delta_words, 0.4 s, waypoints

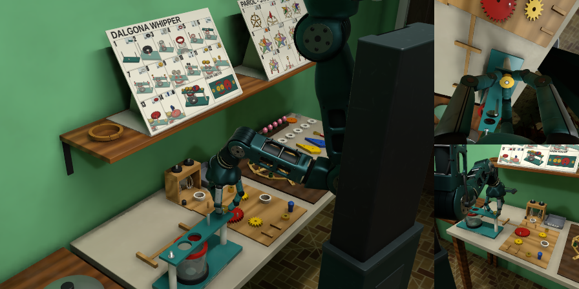R 19 755 1089, 0 100 0, 68 0 -73, 24, tips 0 -18 153, 17 10 153, -20 12 152. Base. Camera 1698, 0 45 89, 100 0 0

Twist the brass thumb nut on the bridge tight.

R right 0 cw 5 close 16t500506497i492495496m510495496 B500500500
